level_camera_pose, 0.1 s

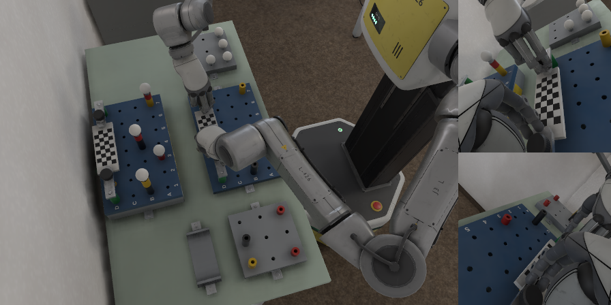R -81 861 615, -2 100 1, 47 2 -88, 37, tips 14 24 134, 26 77 136, 7 77 135, -11 44 70. L -32 859 439, 2 100 -1, 64 -2 -77, 37, tips 14 -25 134, 26 -77 135, 7 -78 135, -11 -43 70. Base. Camera 946, 0 89 46, 100 0 0
R480715404498600501547502412037t500500500i500500500m500500500r500500500 L492715360502600499564498423037t500500500i500500500m500500500r500500500 B500500500

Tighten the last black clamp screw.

R480715403500600500584500446036i500498500m500499500r500500501 L492715360500600500594500465036r500500501
